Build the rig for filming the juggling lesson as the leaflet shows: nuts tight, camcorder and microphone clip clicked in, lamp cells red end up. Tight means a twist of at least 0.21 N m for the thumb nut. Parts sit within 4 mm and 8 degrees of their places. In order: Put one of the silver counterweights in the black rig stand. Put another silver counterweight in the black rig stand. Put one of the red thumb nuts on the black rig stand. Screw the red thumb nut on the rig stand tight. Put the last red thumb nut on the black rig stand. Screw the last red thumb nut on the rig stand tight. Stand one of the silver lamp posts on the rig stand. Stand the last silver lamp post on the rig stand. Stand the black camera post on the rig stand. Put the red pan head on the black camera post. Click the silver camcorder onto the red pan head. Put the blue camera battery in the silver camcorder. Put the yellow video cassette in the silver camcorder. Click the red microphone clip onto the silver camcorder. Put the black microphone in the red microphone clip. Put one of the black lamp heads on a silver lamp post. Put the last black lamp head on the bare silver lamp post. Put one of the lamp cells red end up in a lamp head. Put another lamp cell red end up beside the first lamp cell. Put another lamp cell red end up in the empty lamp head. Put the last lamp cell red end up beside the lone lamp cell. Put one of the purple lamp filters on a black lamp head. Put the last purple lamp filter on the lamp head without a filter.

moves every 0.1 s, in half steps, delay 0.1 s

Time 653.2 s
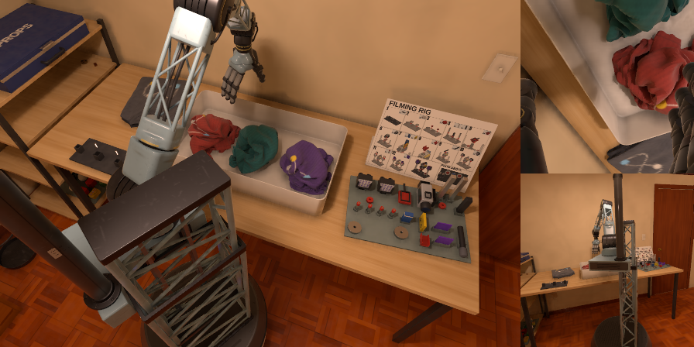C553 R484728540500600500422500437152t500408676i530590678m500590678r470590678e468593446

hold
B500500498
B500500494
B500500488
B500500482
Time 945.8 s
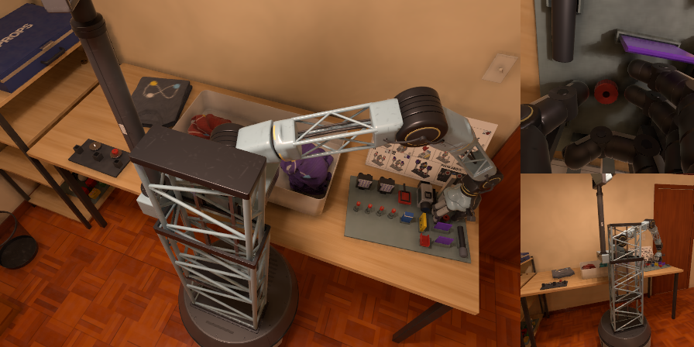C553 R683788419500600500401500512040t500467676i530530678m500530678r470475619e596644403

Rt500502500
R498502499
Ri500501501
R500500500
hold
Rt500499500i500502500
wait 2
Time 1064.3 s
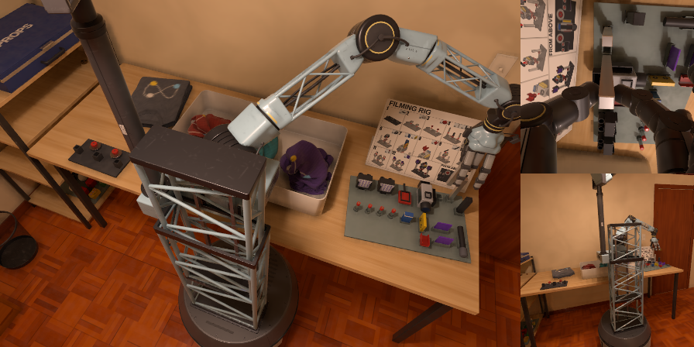C553 R684734443500600501475501403010t500481675i530594676m500515677r470595676e576628463

hold
hold
hold
R499482502
R498462504
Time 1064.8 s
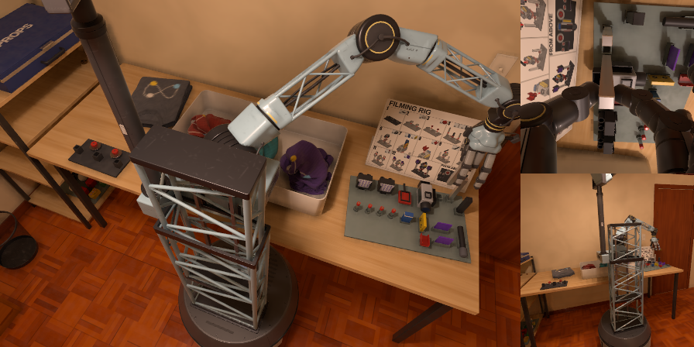C553 R684733443500600501475501403010t500481675i530594676m500515677r470595676e576628463

R488438506
R471426510
R429436528
R383460546
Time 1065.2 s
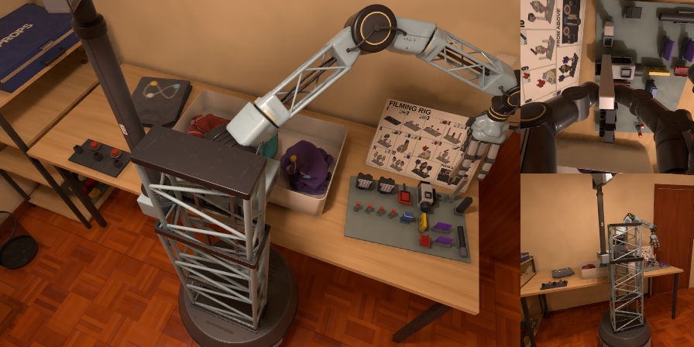C553 R680721444501600501475501403010t500481675i530594676m500515677r470595676e572621463

R351484562497494501500
R337496564497488501500
R329502567499476502500
R323500568499462502500e366414511
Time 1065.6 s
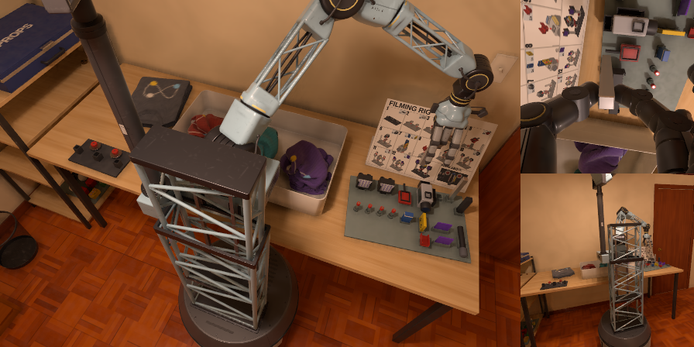C553 R650718457501600501481501402010t500481675i530594676m500515677r470595676e549602471

R321498568498454504500
R328496568498452504500
R336494566498454504500
R342494562499458502500
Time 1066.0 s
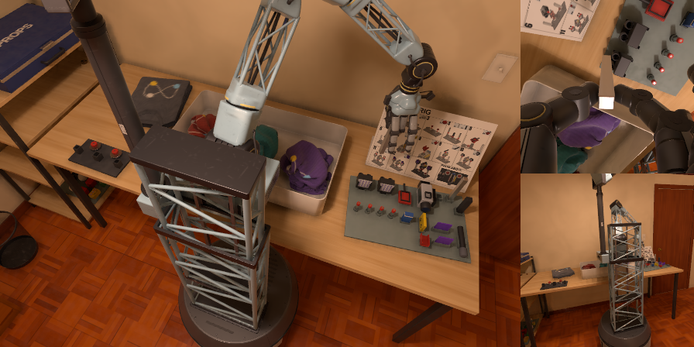C553 R615717471501600501512501401010t500481675i530594676m500515677r470595676e522585470

R346494562499460502500
R352494560499460502500
R353498563498460504500
R350504568499458502500
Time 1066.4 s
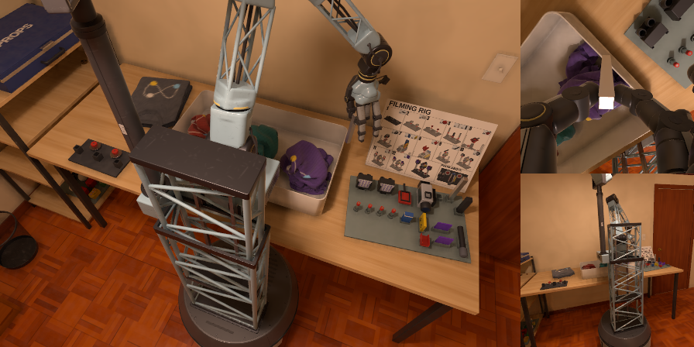C553 R584716483501600501540500408010t500481675i530594676m500515677r470595676e500573460

R348508572499458502500
R346506568499456502500
R343504564499456502500
R339502567501454503500
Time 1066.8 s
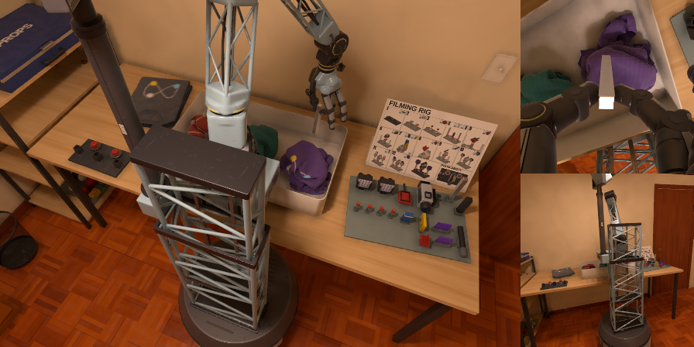C553 R553718497501600500566499425010t500481675i530594676m500515677r470595676e487568450

R334500569501454503500
R330500572501454503500
R318496579501450503500
R307496583501446503500
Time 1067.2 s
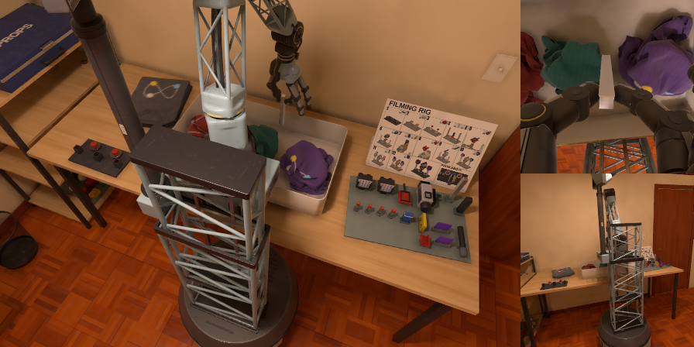C553 R518718512501600500587499450010t500481675i530594676m500515677r470595676e478565443

R296498575499444502500
R289502561501444503500e441510516
R280502548501444503500
R270500536500442504500
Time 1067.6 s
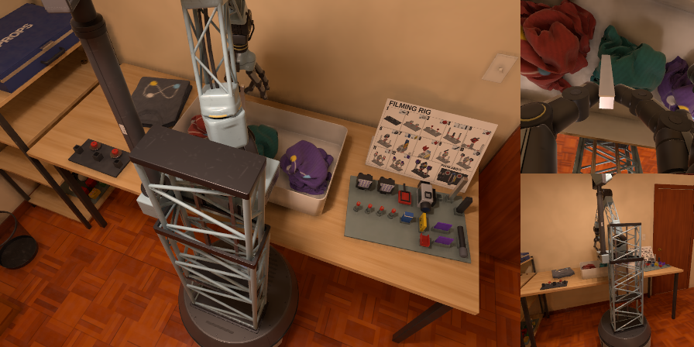C553 R477718526502600500599498487010t500481675i530594676m500515677r470595676e468566445

R268500522500442504500
R276502506500444504500
R276500486501444503500
R272500471501444503500
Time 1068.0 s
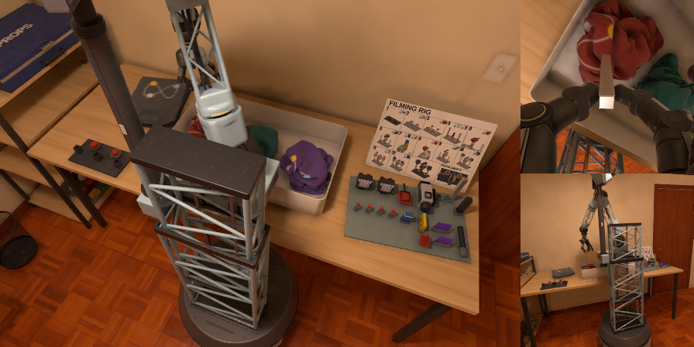C553 R430718530501600500596499528010t500481675i530594676m500515677r470595676e454569448

R276500464501444503500
R282498464500444504500
R281500462498442504500
R278502458498444504500
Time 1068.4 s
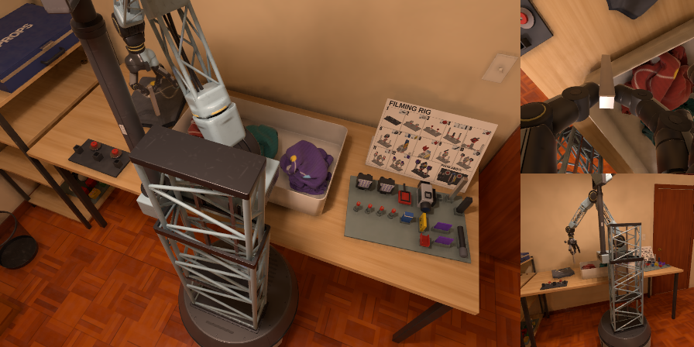C553 R385717523501600500577499563010t500481675i530594676m500515677r470595676e439574450

R277498451499444502500t500513494m500481492e401550512
R285494453501448503500
R299500457500456504500
R317512466500470504500
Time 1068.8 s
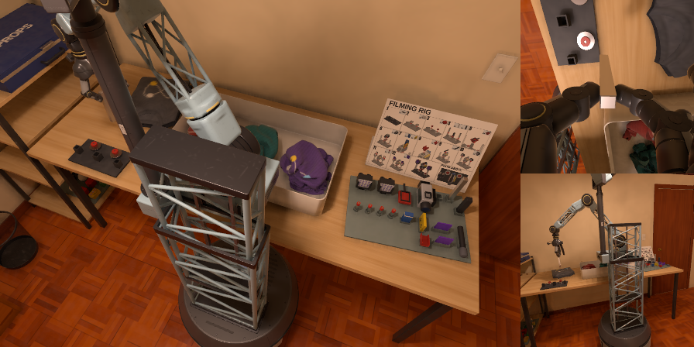C553 R340717513501600500548499588010t500482675i530594676m500515677r470595676e419584453

R334516472499484502500
R350520470
R381538476
R413560483
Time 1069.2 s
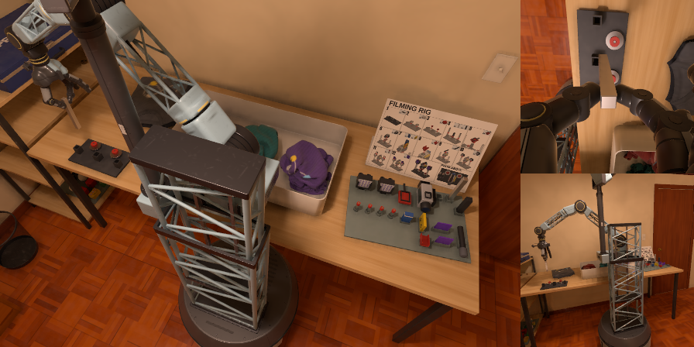C553 R307720506501600500538500593010t500482674i530594676m500515677r470595676e399600455

R453576491
R482582496
R501574503
R505558504
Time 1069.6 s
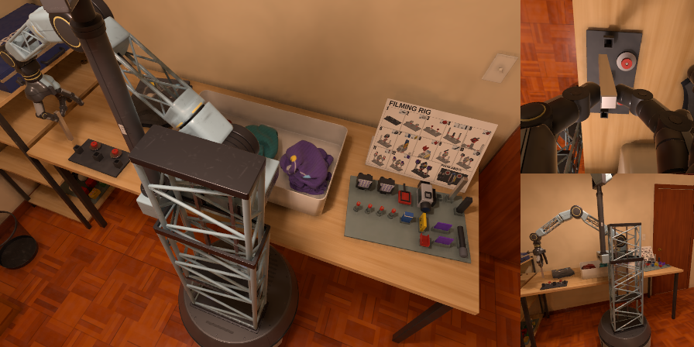C553 R298736503501600500538500592010t500482674i530594676m500515677r470595676e388612456

R505542504501500503500
R504528502
R504512502
hold
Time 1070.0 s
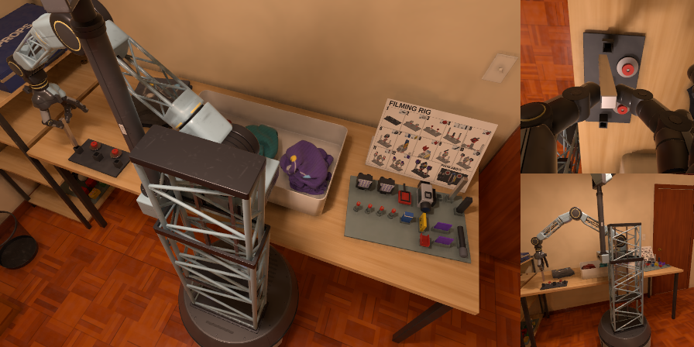C553 R298744504500600500538500593010t500482674i530594676m500515677r470595676e386616458

hold
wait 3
R503500499
hold
hold
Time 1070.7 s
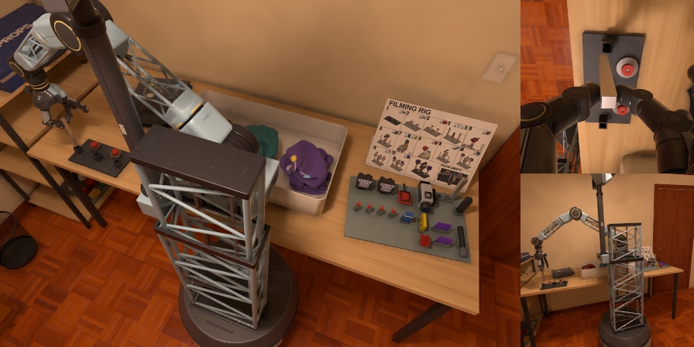C553 R298744504500600500538500592010t500482674i530594676m500515677r470595676e386616458

hold
R498502499
R496504500503500499500
R492510503505502498500
R488514501505502498500
R488516501505500498500
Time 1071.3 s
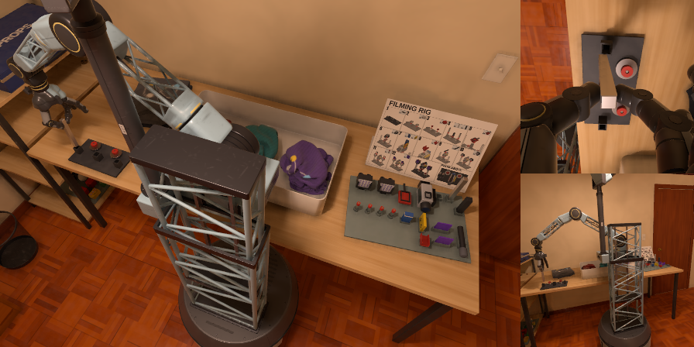C553 R297745504500600502539498592010t500482674i530594676m500515677r470595676e385617457

R490514502505500498500
R493508501505500498500
R496506500
R497502501503500499500
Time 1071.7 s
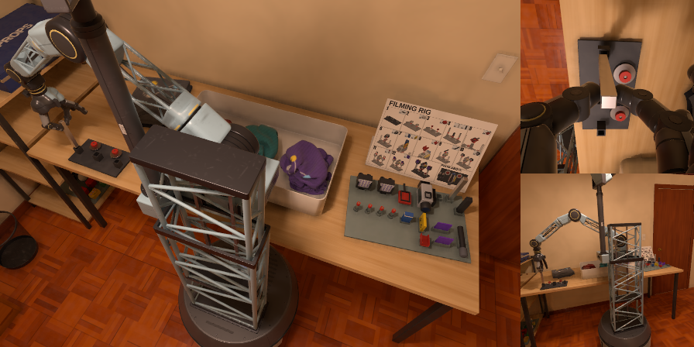C553 R295748505502600505539495592010t500482674i530594676m500515677r470595676e382620456

hold
hold
R501500498
hold
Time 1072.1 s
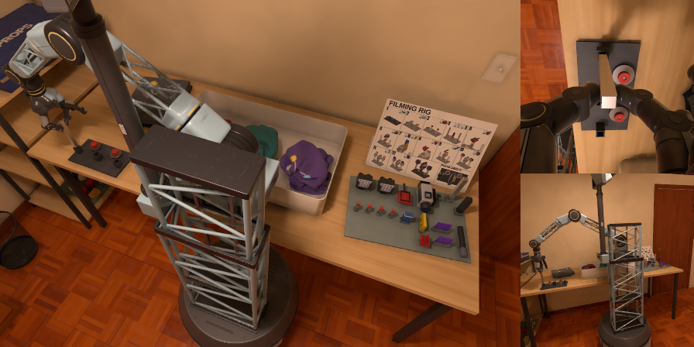C553 R295748505502600506539493592010t500482674i530594676m500515677r470595676e382620455

Rt500512496m500479491
hold
hold
R501500498
hold
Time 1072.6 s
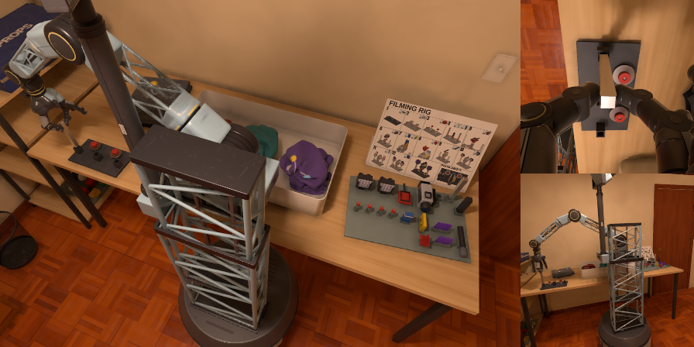C553 R295748505502600506539493592010t500482675i530594676m500515678r470595676e381621455

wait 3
R500500500
R500504500
R500506500
R500506500
R498504499
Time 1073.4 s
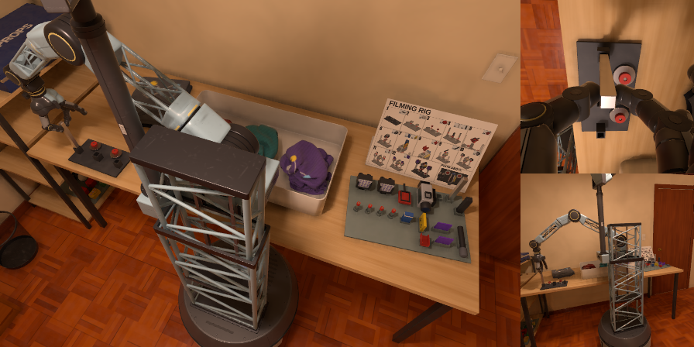C553 R295749505503600506539493592010t500482675i530594676m500515678r470595676e381621455

R498506499
R500506500
R502506501
R502508501
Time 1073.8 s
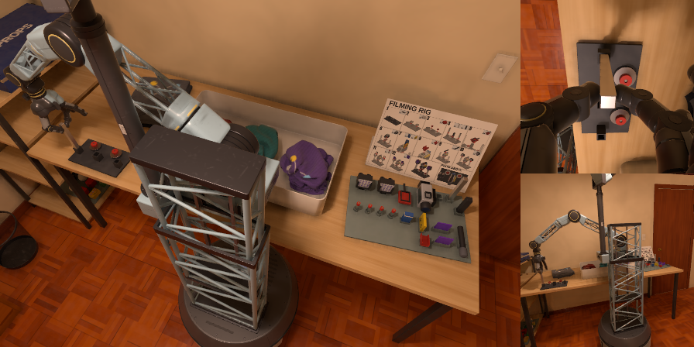C553 R294751505503600506539493592010t500482675i530594676m500515678r470595676e381622455

R502512501
R502514501
R503512499
R501510498
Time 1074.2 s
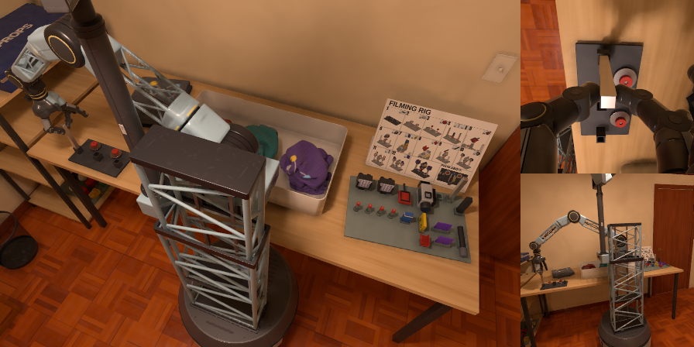C553 R294753505503600506539493592010t500482675i530594676m500515678r470595676e380623456

R499510497
R498510499
R500510500
R500510500
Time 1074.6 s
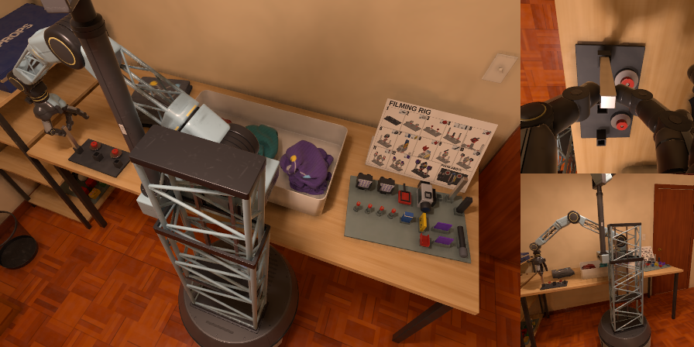C553 R294756505503600506539493592010t500482675i530594676m500515678r470595676e379624456

R503510499
R503508499
R501506498
R501506498
